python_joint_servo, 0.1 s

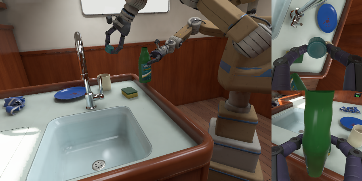R joints 107 2 -126 83 15 -6 -158, 503 162 177, 35 90 -27, 93 -36 0, 44, tips 0 -30 145, 0 30 146. L joints 135 -17 114 74 68 13 16, 584 366 279, 60 5 -80, 78 -26 57, 32, tips 0 25 145, 0 -24 146. Torso joints 481. Camera 129 971 353, 45 -82 -36, -88 -46 -5
right.servo_j([1.867, 0.042, -2.200, 1.446, 0.259, -0.108, -2.753])
right.gripper.move(0.044)
right.move_thumb(0.000, -0.030, 0.145)
right.move_index(0.000, 0.030, 0.146)
left.servo_j([2.355, -0.294, 1.987, 1.299, 1.179, 0.226, 0.282])
left.gripper.move(0.032)
left.move_thumb(0.000, 0.025, 0.145)
left.move_index(0.000, -0.024, 0.146)
torso.move(0.481)

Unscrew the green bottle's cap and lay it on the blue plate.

right.servo_j([1.857, 0.080, -2.216, 1.402, 0.273, -0.048, -2.757])
right.gripper.move(0.029)
right.move_thumb(0.000, 0.001, 0.134)
right.move_index(0.000, -0.016, 0.122)
left.servo_j([2.244, -0.314, 2.021, 1.300, 1.022, 0.058, -0.050])
left.gripper.move(0.017)
left.move_thumb(0.000, -0.006, 0.131)
left.move_index(0.000, 0.019, 0.122)
